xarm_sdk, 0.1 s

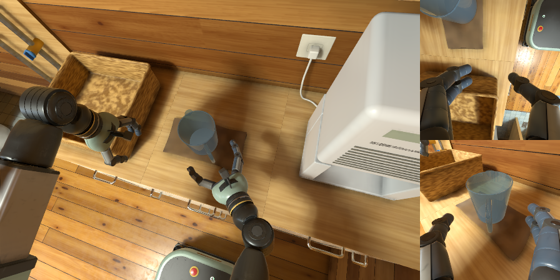R 639 -19 121, 65 65 -39, 71 -71 1, 124, tips 0 -71 145, 12 70 147, -12 70 147. L 602 204 191, 9 -1 -100, -100 0 -9, 60, tips 0 39 145, 12 -38 146, -12 -38 146. Camera 494 -148 705, 31 24 -92, 29 -94 -15
right.set_servo_cartesian([639.1, -18.9, 120.6, 179.0, -67.0, 45.7])
right.set_gripper_position(834)
right.move_thumb(0.0, -71.1, 145.3)
right.move_index(11.5, 70.0, 146.7)
right.move_middle(-11.5, 69.6, 146.9)
left.set_servo_cartesian([601.8, 203.9, 190.8, -174.7, -0.3, -89.9])
left.set_gripper_position(407)
left.move_thumb(0.0, 39.5, 145.3)
left.move_index(11.5, -38.0, 146.4)
left.move_middle(-11.5, -38.1, 146.4)

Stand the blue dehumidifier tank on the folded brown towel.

right.set_servo_cartesian([615.4, -43.6, 139.9, 180.4, -61.0, 48.5])
right.set_gripper_position(835)
right.move_thumb(0.0, -71.2, 145.3)
right.move_index(11.5, 69.4, 146.8)
right.move_middle(-11.5, 68.9, 146.9)
left.set_servo_cartesian([602.0, 203.9, 190.7, -174.7, -0.3, -89.9])
left.set_gripper_position(408)
left.move_thumb(0.0, 39.2, 145.2)
left.move_index(11.5, -37.8, 146.1)
left.move_middle(-11.5, -38.3, 146.4)
